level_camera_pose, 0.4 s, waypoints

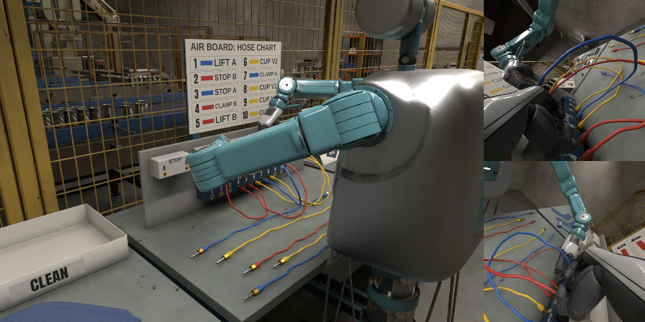R 95 324 1207, -1 100 1, -72 0 -70, 8, tips 18 30 107, 18 63 108, 7 43 74. L 32 408 1150, 8 86 50, -64 42 -64, 9, tips 17 -30 107, 18 -64 108, 6 -44 73. Base. Camera 541, 0 30 95, 100 0 0
R524581552499600501428500430008t500500500i500500500m500500500 L508602537508586550436542436009t500500500i500500500m500500500 B500500500

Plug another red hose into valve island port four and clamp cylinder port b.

R531577550499600501429500430005t500501499i500498500 L508579529508587548435541436005t500498499i500502499m500501502
